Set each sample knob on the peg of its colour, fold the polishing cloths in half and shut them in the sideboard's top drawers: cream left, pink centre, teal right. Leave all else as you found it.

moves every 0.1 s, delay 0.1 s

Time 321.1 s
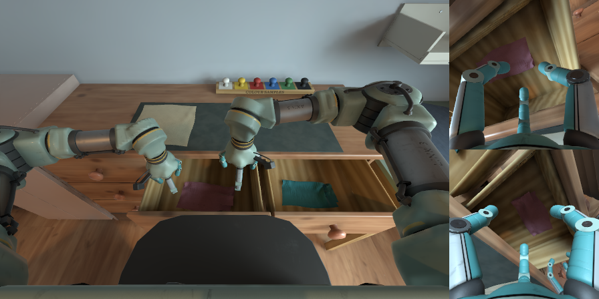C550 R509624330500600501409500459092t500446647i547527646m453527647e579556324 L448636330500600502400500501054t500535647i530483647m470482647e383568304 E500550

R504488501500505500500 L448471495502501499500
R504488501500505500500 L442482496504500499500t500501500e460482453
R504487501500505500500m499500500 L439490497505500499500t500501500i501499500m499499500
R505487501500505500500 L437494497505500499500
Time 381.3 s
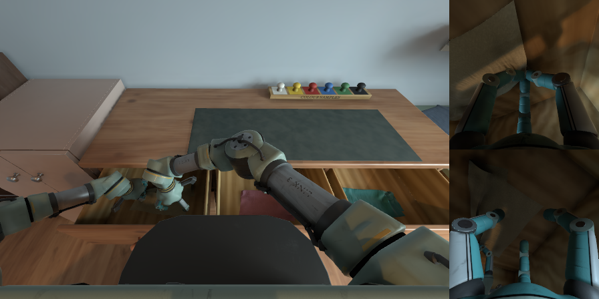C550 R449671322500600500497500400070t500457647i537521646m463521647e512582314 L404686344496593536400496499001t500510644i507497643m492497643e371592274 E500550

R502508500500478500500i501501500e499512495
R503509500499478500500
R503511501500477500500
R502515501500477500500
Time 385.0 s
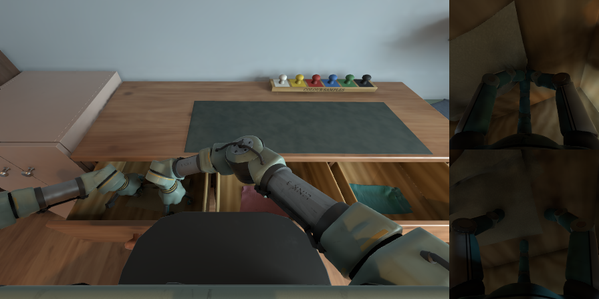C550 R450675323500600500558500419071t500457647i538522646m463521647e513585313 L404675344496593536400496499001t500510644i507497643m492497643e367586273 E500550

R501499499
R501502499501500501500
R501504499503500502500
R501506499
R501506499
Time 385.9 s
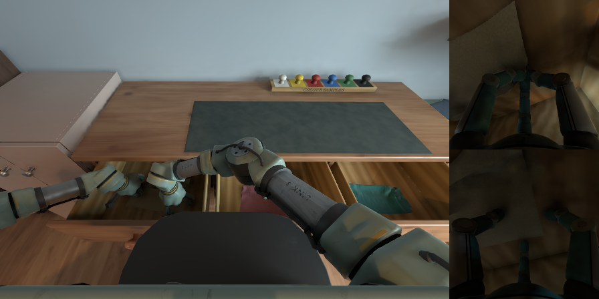C550 R450676323498600502558503419071t500457647i539522646m463522646e513586313 L403675344496593536400496499001t500510644i507497643m492497643e367587274 E500550

Rt500505499i494497500m505497500
Rt500513497i485491497m515491497
Rt500520495i474486492m526486492
Rt500517496i479488493m521488493
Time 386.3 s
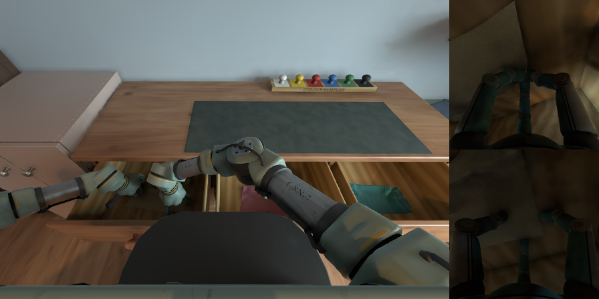C550 R450676323498600502558503419052t500466645i530517645m471516645e513586313 L404675344496593536400496499001t500510644i507497643m492497643e367587274 E500550

Rt500493502i508505503m491505503
R501499499t500486504i516509506
L501498499
Ri510506503m490506503
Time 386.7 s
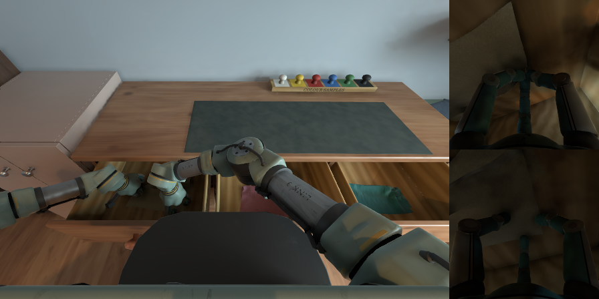C550 R450676323498600503558503419047t500465646i526515644m474515644e514586313 L404675344496593536400496499001t500510644i507497643m492497643e367587274 E500550

Ri509505503m491505503
Rt500502500i505503502m495503502
Rt500505499i497498500m503498500
Rt500511498i489493497m511493497
Rt500513497i485490495m516490495
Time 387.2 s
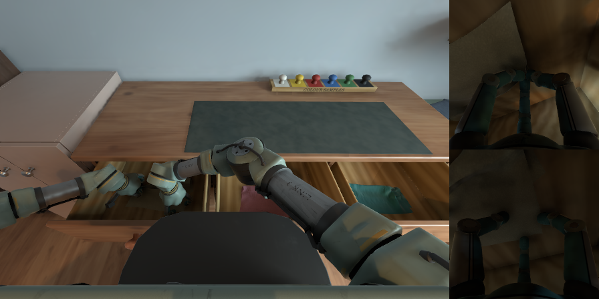C550 R450676323498600502558503419048t500466646i526516645m473516645e514586313 L404675344496593536400496499001t500510644i507497643m492497643e367587274 E500550

R501500499t500511497i486491495m514492495
R501499499t500495502i509505504m491505504
hold
hold
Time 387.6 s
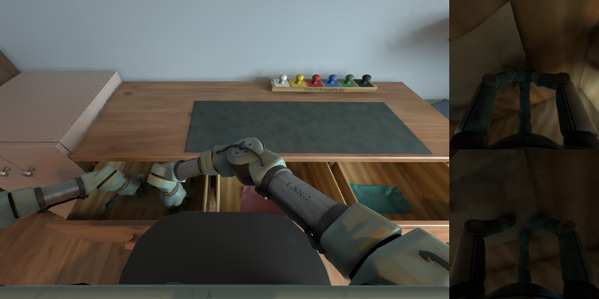C550 R450677323498600502558503419029t500474645i518510643m482510644e514586313 L404675344496593536400496499001t500510644i507497643m492497643e367586274 E500550

Ri510505503m491505503
Ri509505502m491505502
Ri510505502m490505502
Ri510505502m490506502
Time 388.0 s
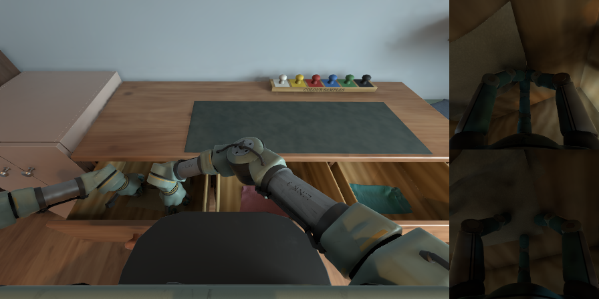C550 R450676323498600503558503419042t500468646i524514645m477514645e514586313 L404675344496593536400496499001t500510644i507497643m492497643e367586274 E500550

Ri510505503m490505503
Rm491505503
Ri506503502m494503502
Rt500505499i496497499m504497499
R502503498t500511497i488492496m512492496
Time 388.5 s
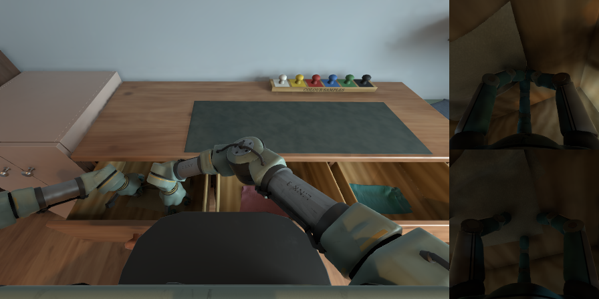C550 R450676323498600503558503419046t500468646i527516646m474516646e514586313 L404675344496593536400496499001t500510644i507497643m492497643e367587274 E500550

Rt500518494i479488491m521487491
Rt500520492i477487488m523487488
Rt500515494i482490491m518490491
R501499499t500491506i512507509m487508509
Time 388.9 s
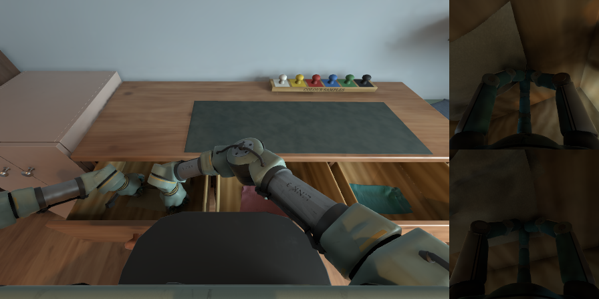C550 R450677323498600502558503419001t500489639i506503637m494503637e514586313 L404675344496593536400496499001t500510644i507497643m492497643e367586273 E500550

R501501499t500487507i514509509
R500502499t500491505i511507507m489508507
R501504499t500494504i507504504m493504504
Rt500495503i507504504m492505504
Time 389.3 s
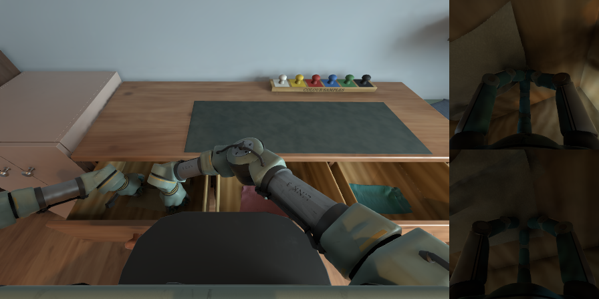C550 R450677323498600503558503419015t500483644i513508643m488507643e513586313 L403675344496593536400496499001t500510644i507497643m492497643e367587274 E500550

Rt500493504i508505505m491505505
Rt500491503i509505505m490506505
Rt500490503i510506505m489506505
Rt500490504i511506506m488506506
Rt500490504i512506506m486507506
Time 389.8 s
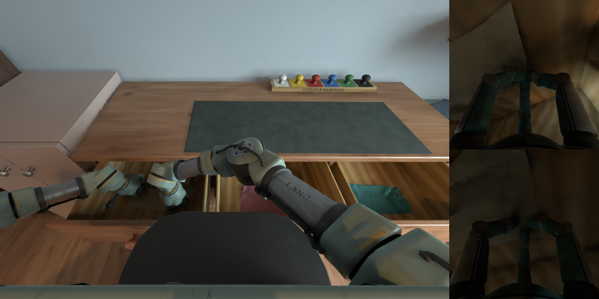C550 R449677323498600503558503419017t500481645i513508644m487508644e513586313 L403675344496593536400496499001t500510644i507497643m492497643e367587274 E500550

Ri513507506m485507506
Ri514507505m485507505
Ri515507506m484508506
Ri516508506m483508506
Ri517508506m482508506
Rt500492503i518509506m481509506
Rm480509505
R502505498t500493502i519509505m481509505
R502502498t500494502i519509505m481509505
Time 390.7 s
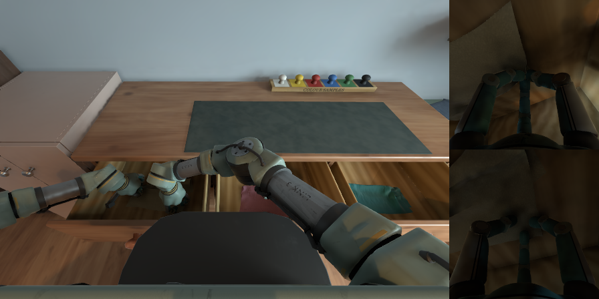C550 R449676324498600503558504419023t500478647i515509646m484510646e513586313 L403675344496593536400496499001t500510644i507497643m492497643e367587274 E500550

R503500498i519509505m482508505
R503499498t500498501
Rt500502500
Rt500505498i512505503m488505503
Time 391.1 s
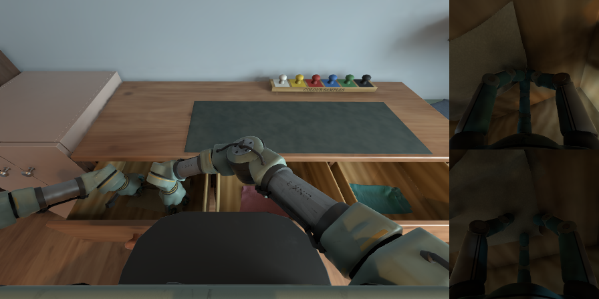C550 R450675323498600503558503419037t500473649i522513648m478513648e514585313 L404675344496593536400496499001t500510644i507497643m492497643e367587274 E500550

R501501497t500505498i509503502m490503502
R501501496i506502502m493502502
R500500494t500502499i504501501m495501501
R499500492i502501501m498500501
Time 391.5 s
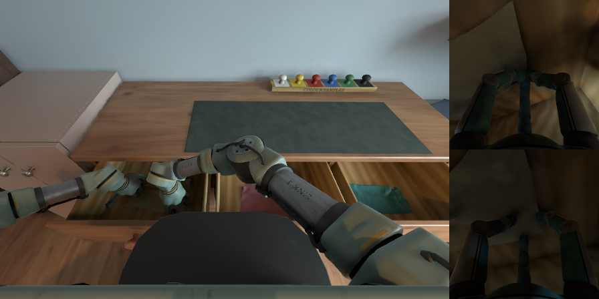C550 R450675323498600503558503419039t500478647i526514649m474514649e514585314 L404675344496593536400496499001t500510644i507497643m492497643e367586274 E500550

R498500491i500500501m499500500
R498500491i498500500m501499500
R498500490i496499499m503499499
R498500491i495499498m504499498
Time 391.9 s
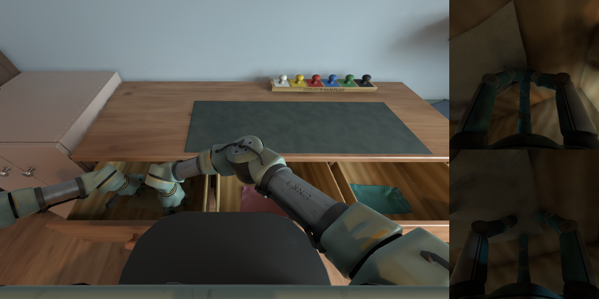C550 R449675321498600503558503419038t500479646i527513649m473513649e513585313 L404675344496593536400496499001t500510644i507497643m492497643e367586274 E500550

R498500492i495499498m505499498
R499499494i495499498m505499498
R499499496m503499499
R500499497t500504498i492496497m507496497
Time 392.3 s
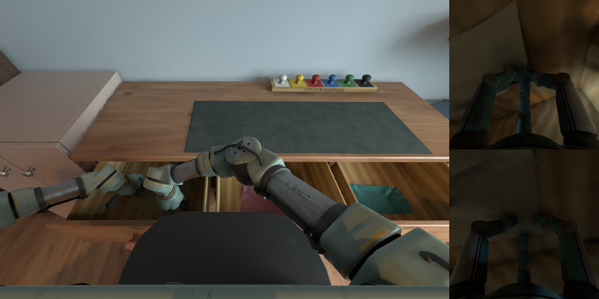C550 R448675319498600502558503419030t500479646i521512647m479512647e513585313 L404675344496593536400496499001t500510644i507497643m492497643e367586273 E500550

Rt500508497i488493495m511493495
Rt500501500i499499500m501499500
Rt500496502i504502502m497502502
hold
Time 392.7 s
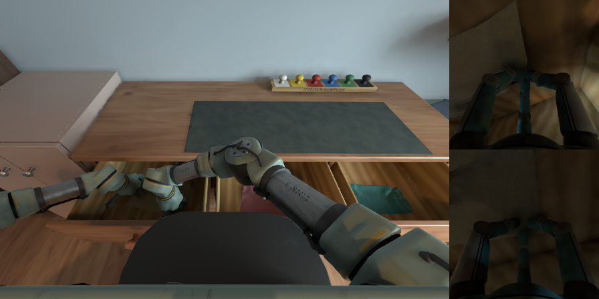C550 R448676318498600502558503419014t500484644i512507644m487507644e512586312 L404675344496593536400496499001t500510644i507497643m492497643e367586273 E500550

hold
R501499499501500498500
R501500499503500496500
R501500499504500496500e493510492
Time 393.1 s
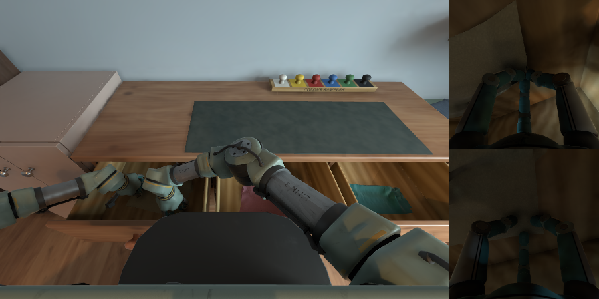C550 R448676318498600503558503419025t500479647i518510646m482510646e512586312 L404675344496593536400496499001t500510644i507497643m492497643e367586274 E500550

R501500499504500497500e498515492
R501500500504500498500e501519492
Re501516493
R502500501503500499500m499501501e501513494
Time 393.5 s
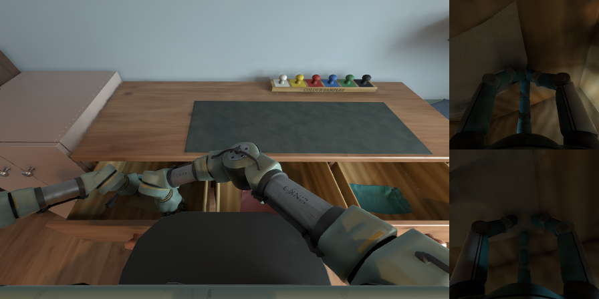C550 R448676318502600506559504419025t500479647i518510647m483510646e511589311 L404675344496593536400496499001t500510644i507497643m492497643e367586274 E500550

R503500501504500498500
R504499503505500498500m498501501
R505499505506500498500
R506499507506500498500
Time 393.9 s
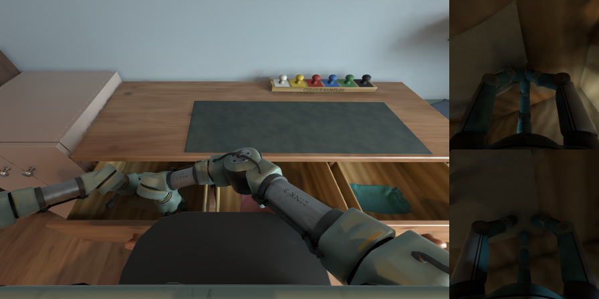C550 R448676319504599510559506419025t500479647i518510647m483510646e511591309 L404675344496593536400496499001t500510644i507497643m492497643e367586274 E500550

R507499509506500498500
R507499510506500497500m498501502
R507498511505500498500
R507498511505500498500
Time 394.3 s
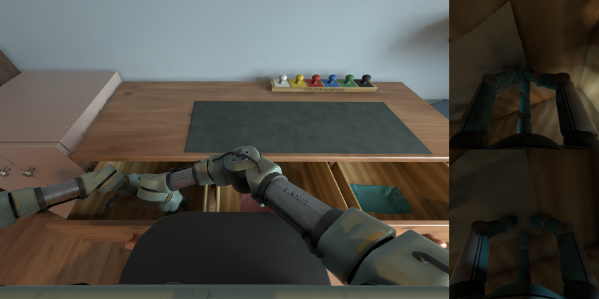C550 R450675321506599516559509420025t500479647i518510647m482510646e511590310 L404675344496593536400496499001t500510644i507497643m492497643e367587274 E500550

R508498511505501498500
R507498511m498501501
R507498510504500498500
R506498509
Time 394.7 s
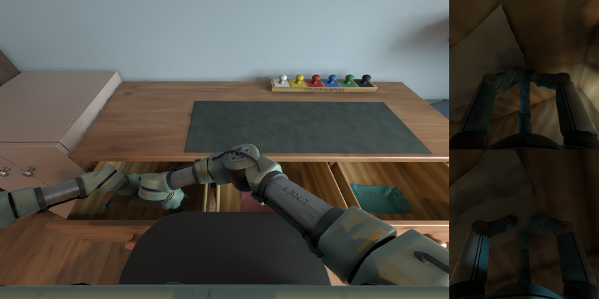C550 R452675325508598521559512420026t500479647i518510647m482510647e511589310 L404675344496593536400496499001t500510644i507497643m492497643e367587274 E500550

R504498507
R503498505502500500500m499501500
R502498503
hold
